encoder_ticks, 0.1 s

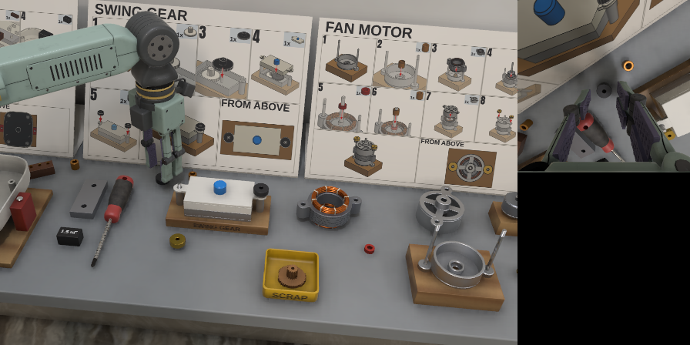R joints -8 102 91 72 79 93 -21, 766 -297 46, 0 0 -100, -69 -73 0, 40. Torso joints 578. Camera -65 -363 686, 78 -11 -62, -10 -99 5
1959,3203,3081,2869,2944,3103,1808,40,578

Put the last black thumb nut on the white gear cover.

1958,3195,3088,2875,2950,3092,1806,40,578
